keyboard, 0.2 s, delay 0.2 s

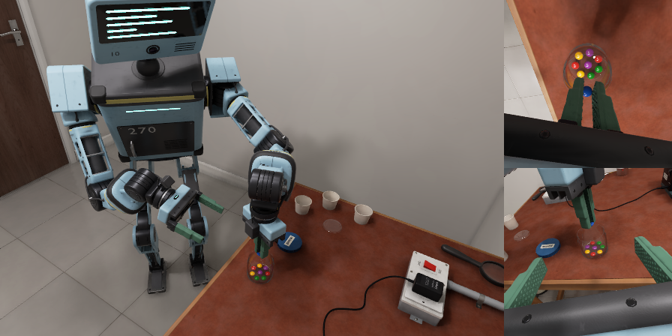R -90 605 637, 89 31 -34, -35 0 -94, 110. L 48 645 583, 0 100 0, 59 0 -81, 12. Camera 740, 2 56 83, 100 -4 0

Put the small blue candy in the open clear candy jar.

L> d2 f21 w1 x3
